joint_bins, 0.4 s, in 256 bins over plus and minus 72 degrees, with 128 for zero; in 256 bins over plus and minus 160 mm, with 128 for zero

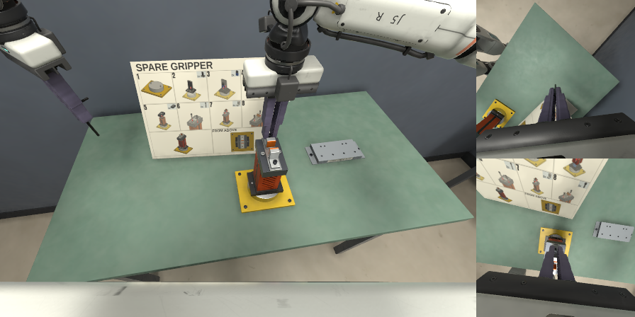R joints 96 24 -89 93 -84 93 -119, 465 -73 1017, 0 1 -100, 15 -99 -1, 8. L joints 116 58 -109 92 -76 93 -1, 480 349 1056, 0 0 -100, 55 83 0, 4. Torso joints 400. Base. Head 0 54. Camera 143 0 1358, 58 0 -81, 0 -100 0

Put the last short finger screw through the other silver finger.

127 128 127 128 127 127 128 0 128 128 128 128 128 128 128 0 128 128 128 128 128 128
